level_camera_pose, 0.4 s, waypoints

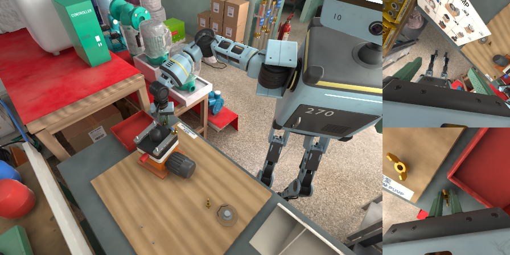R -166 760 731, 0 100 -1, -100 0 -5, 17. L 414 293 242, 0 100 0, -96 0 28, 110. Base. Camera 772, -3 74 67, 100 3 0
R459690433500600499400500495017 L604573310500600500404500528110 B500500500

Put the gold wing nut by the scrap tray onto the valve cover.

R459684432500600499400500491000 L603573310
